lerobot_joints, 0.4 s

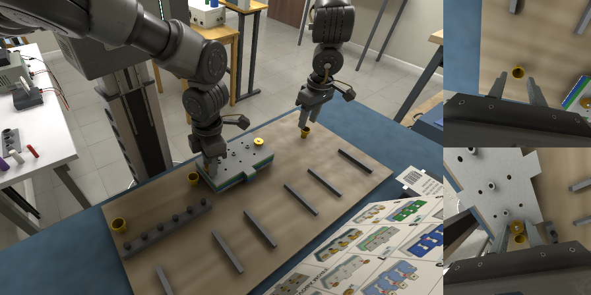R joints 107 0 -129 103 -49 9 -61, 474 -53 70, 0 0 -100, 94 -33 0, 35. L joints 103 32 -125 95 -61 9 -36, 549 291 72, 0 0 -100, -13 -99 0, 42. Torso joints 780. Camera 799 -312 554, -52 48 -71, 68 73 -1
{"right_j1.pos": 107.4, "right_j2.pos": 0.1, "right_j3.pos": -128.7, "right_j4.pos": 102.7, "right_j5.pos": -49.2, "right_j6.pos": 9.2, "right_j7.pos": -60.9, "right_grip.pos": 32, "left_j1.pos": 103.1, "left_j2.pos": 32.0, "left_j3.pos": -125.5, "left_j4.pos": 94.5, "left_j5.pos": -61.1, "left_j6.pos": 9.0, "left_j7.pos": -36.0, "left_grip.pos": 38, "t1.pos": 780.3}

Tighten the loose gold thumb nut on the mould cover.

{"right_j1.pos": 107.7, "right_j2.pos": -0.1, "right_j3.pos": -129.4, "right_j4.pos": 103.1, "right_j5.pos": -48.3, "right_j6.pos": 8.8, "right_j7.pos": -116.1, "right_grip.pos": 32, "left_j1.pos": 103.0, "left_j2.pos": 32.0, "left_j3.pos": -125.5, "left_j4.pos": 94.5, "left_j5.pos": -61.1, "left_j6.pos": 8.9, "left_j7.pos": -36.0, "left_grip.pos": 39, "t1.pos": 781.3}
